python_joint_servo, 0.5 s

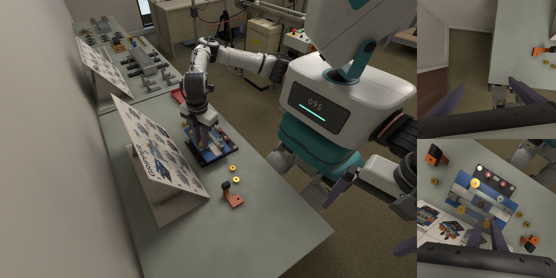R joints 109 40 -95 96 105 -96 -144, 469 -188 93, 0 0 -100, -35 94 0, 23. L joints 136 62 -100 112 -58 110 -114, 346 293 207, 0 0 -100, 23 -97 0, 128. Torso joints 264. Base. Camera 684 266 651, -32 -60 -73, -85 52 -5
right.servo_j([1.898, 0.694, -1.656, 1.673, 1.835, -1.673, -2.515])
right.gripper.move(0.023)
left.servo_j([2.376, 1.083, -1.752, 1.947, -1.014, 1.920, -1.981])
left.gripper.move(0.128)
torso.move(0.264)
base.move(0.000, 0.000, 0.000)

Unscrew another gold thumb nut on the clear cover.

right.servo_j([1.900, 0.694, -1.663, 1.674, 1.836, -1.668, -2.613])
right.gripper.move(0.038)
left.servo_j([2.374, 1.084, -1.753, 1.949, -1.016, 1.917, -1.981])
torso.move(0.265)
